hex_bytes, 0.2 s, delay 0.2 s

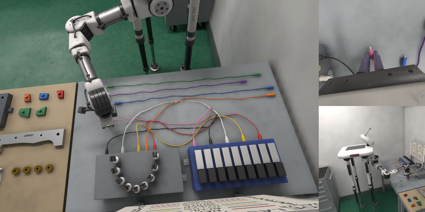R -281 788 260, -17 98 -5, -28 0 96, 13. Base. Camera 824, -6 92 39, 100 6 0

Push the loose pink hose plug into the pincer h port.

81C74F76887B803551FFF800800800
